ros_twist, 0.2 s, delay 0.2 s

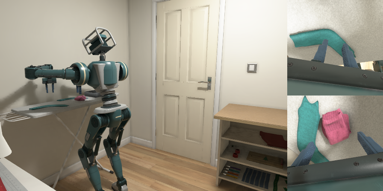R 422 2 962, 1 0 -100, -95 32 -1, 105. L 414 288 1007, 0 1 -100, -29 -96 -1, 36. Base. Camera -1372 1056 1286, 65 -74 -18, -75 -66 0

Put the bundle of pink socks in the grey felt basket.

right_twist: {linear: {x: -0.001, y: -0.001, z: -0.116}, angular: {x: 0.01, y: -0.01, z: 0.00}}
right_gripper: {position: 0.105}
left_twist: {linear: {x: 0.000, y: 0.000, z: 0.000}, angular: {x: 0.00, y: 0.00, z: 0.00}}
left_gripper: {position: 0.036}
cmd_vel: {linear: {x: 0.000, y: 0.000}, angular: {z: 0.00}}
